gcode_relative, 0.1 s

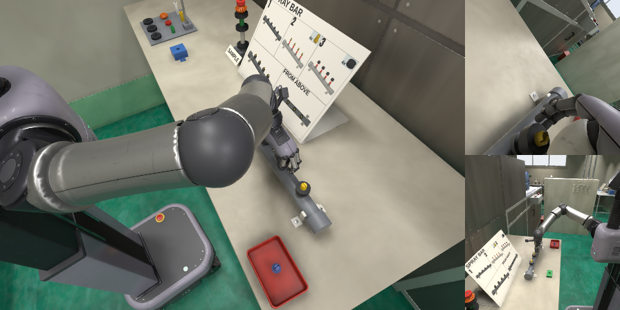R 493 -244 85, 0 0 -100, 3 -100 0, 44, tips 13 11 104, 20 67 105, 6 67 105, -9 34 55. Base. Camera 231 -478 629, 25 50 -83, 83 -55 -8

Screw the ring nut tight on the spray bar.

G91 G1 X-0.1 Y-0.3 Z0.5 A-0.4 B0.2 C11.9 S43.9
